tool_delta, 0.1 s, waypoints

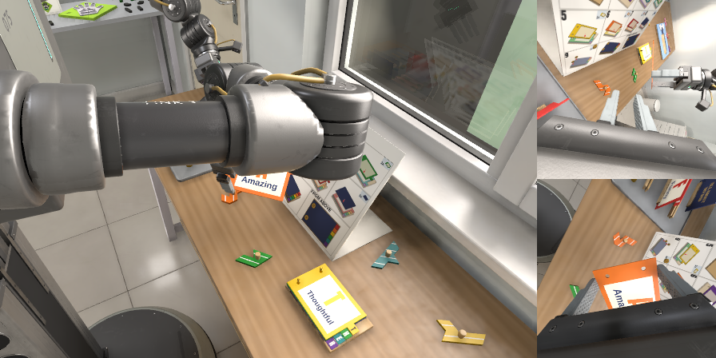R -74 546 652, 5 90 43, 26 -43 86, 101. L -115 500 860, 36 61 -70, -24 -67 -70, 26. Base. Camera 730, 0 67 75, 100 0 0

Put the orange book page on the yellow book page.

R463478492509495514490 L493483483505490519500 B500500500
